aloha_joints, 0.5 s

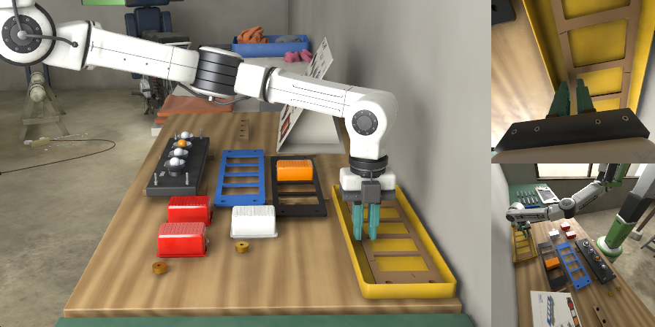R joints -35 73 85 50 -74 -82 64, 951 57 31, 0 0 -100, 98 19 0, 17. Torso joints 473. Base. Camera 937 -939 533, -20 92 -35, 98 20 -3
[-0.604, 1.275, 1.492, 0.867, -1.296, -1.435, 1.114, 0.18, 0.473, 0.000, 0.000, 0.000]

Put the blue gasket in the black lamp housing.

[-0.830, 1.326, 1.525, 1.190, -1.327, -1.516, 1.023, 0.26, 0.472, 0.000, 0.000, 0.000]
